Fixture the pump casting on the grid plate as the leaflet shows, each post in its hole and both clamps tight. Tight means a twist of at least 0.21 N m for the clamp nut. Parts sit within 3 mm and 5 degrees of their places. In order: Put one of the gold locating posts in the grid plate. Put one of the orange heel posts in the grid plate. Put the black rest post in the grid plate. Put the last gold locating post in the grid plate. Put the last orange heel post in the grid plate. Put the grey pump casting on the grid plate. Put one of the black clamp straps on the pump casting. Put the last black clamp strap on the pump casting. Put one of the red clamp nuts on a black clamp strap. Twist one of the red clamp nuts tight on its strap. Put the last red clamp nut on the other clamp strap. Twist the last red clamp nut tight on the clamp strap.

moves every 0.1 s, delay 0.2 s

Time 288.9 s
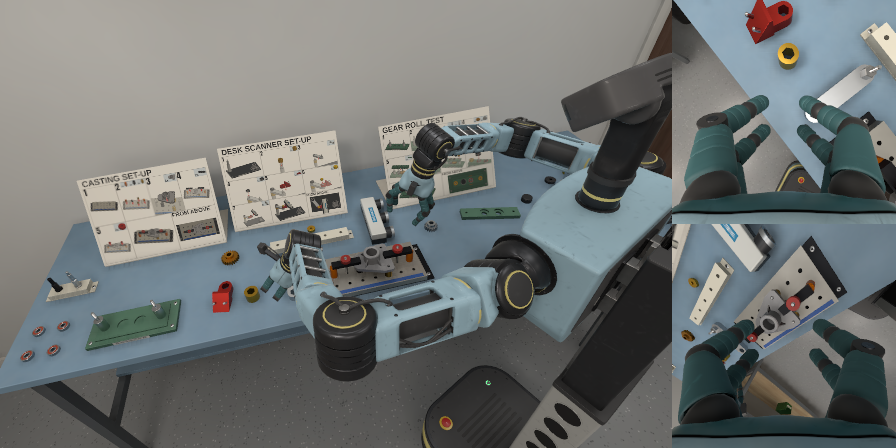C542 R531663438474596506587526458059t519462631i519538631m481538631r481462631e610634470 L442690401455586522545500589030t518523631i519477631m481477632r481523631e492620319

R511469497524437503500
R511470497525437502500
R511469498527438502500
R511469498528438501500
R511468497529440501500
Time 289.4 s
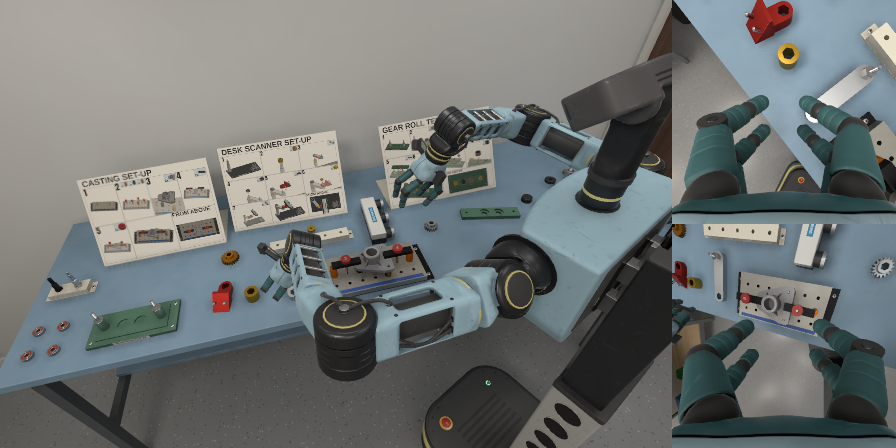C542 R534653438464593508587531538059t519462631i519538631m481538631r481462631e615626473 L442690401455586522545500589030t518523631i519477631m481477632r481523631e492620319

R512464497527447501500
R513462497523456501500
R511470498516471500500
hold
hold
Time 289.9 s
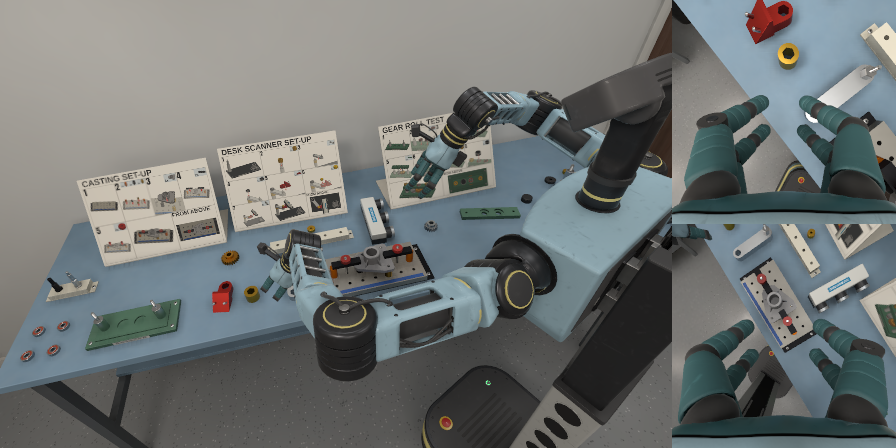C542 R538640437454588510533507594059t519462631i519538631m481538631r481462631e620619475 L442690401455586522545500589030t518523631i519477631m481477632r481523631e492620319

hold
hold
R502499499
hold
hold
hold
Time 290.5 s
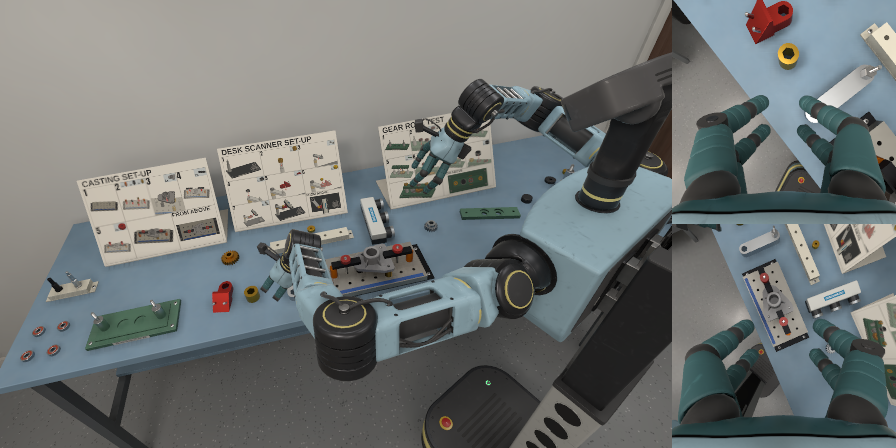C542 R539635437453588510520499598059t519462631i519538631m481538631r481462631e620616475 L442690401455586522545500589030t518523631i519477631m481477632r481523631e492620319

hold
hold
hold
hold
hold
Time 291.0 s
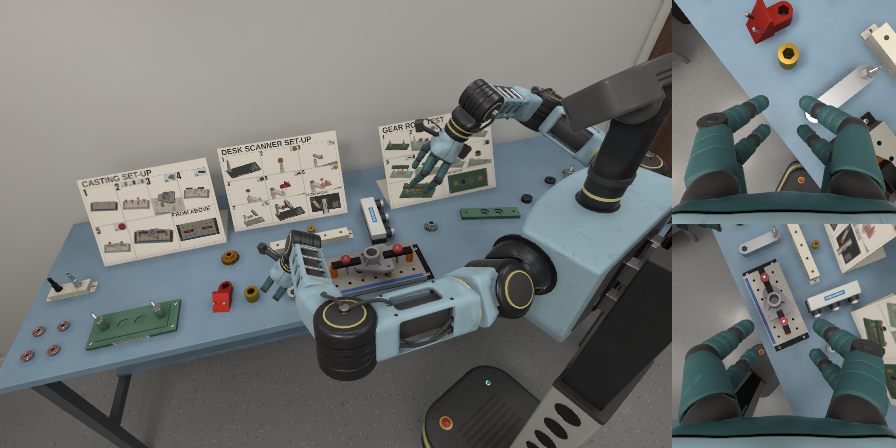C542 R539635436453588510520500598059t519462631i519538631m481538631r481462631e620616475 L442690401455586522545500589030t518523631i519477631m481477632r481523631e492620319

hold
hold
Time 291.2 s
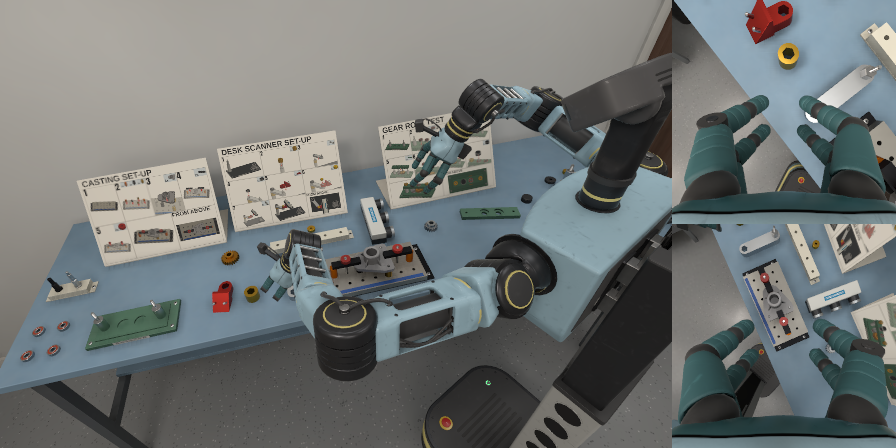C542 R539635436453588510520500598059t519462631i519538631m481538631r481462631e620616475 L442690401455586522545500589030t518523631i519477631m481477632r481523631e492620319

hold
hold
R502499499
done
